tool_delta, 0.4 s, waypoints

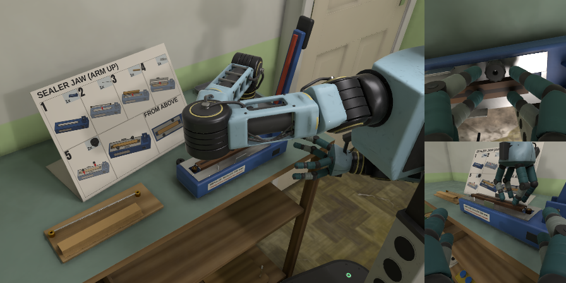R 259 665 803, -98 2 18, 18 -1 98, 112, tips 19 -66 131, 19 66 131, -19 66 131, -19 -66 131. L 104 672 884, 0 100 0, 88 0 47, 32, tips 19 24 131, 19 -24 131, -19 -24 131, -19 24 131. Base. Camera 757, 2 62 79, 100 -4 0

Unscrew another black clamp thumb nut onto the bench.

R500500500500500500500t500500500i500500500m500500500r500500500 L505487500500500590501i500500500m500500500r500500500 B500500500
